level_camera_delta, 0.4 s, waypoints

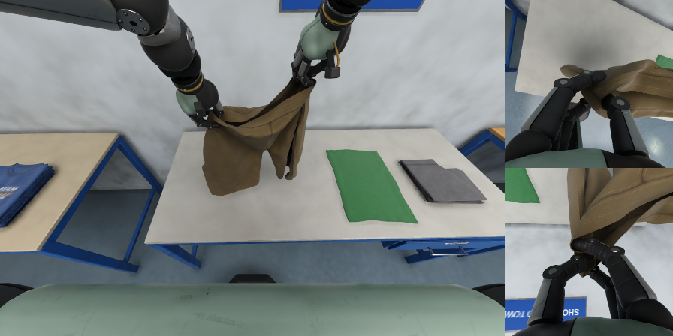R 138 199 461, -6 87 48, -99 1 -14, 0, tips 0 -2 141, 23 -13 140, 0 11 150, -23 -12 140. L -119 299 409, 5 91 41, 96 -15 22, 0, tips 0 -1 142, 23 14 139, 0 -13 151, -23 14 140. Base. Head 0 52. Camera 1578, 0 79 61, 100 0 0

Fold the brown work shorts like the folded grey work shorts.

R508505504502508501500t500520487i500499499m500473488r500498499 L480465524505510508500t500481486i500500500m500529486r500500500 B500500500 E500500
